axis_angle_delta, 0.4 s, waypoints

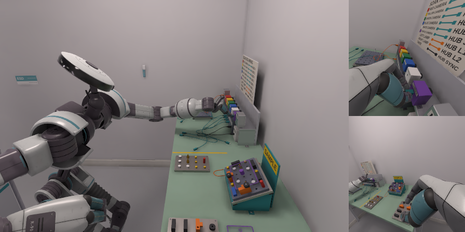R 397 -534 407, -6 70 -71, 97 21 13, 13, tips 22 34 153, 23 81 155, 8 54 93. L 837 607 170, 75 9 -66, 12 -99 0, 1, tips 22 -44 153, 24 -74 155, 9 -56 78. Base. Camera 653 -847 786, -15 91 -40, 99 15 -4

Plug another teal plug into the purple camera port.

right position: 0.0 0.0 0.0; gripper: 1.3; thumb: 0.0 -0.1 -0.1; index: 0.0 0.0 0.0; middle: 0.0 -0.1 0.0
left position: 0.2 0.0 -0.2; rotation: 0.62 -0.47 -0.63 0.4; gripper: 0.7; thumb: 0.1 0.5 0.0; index: 0.0 -0.5 0.0; middle: 0.0 0.0 0.1
base: 0.0 0.0 0.0
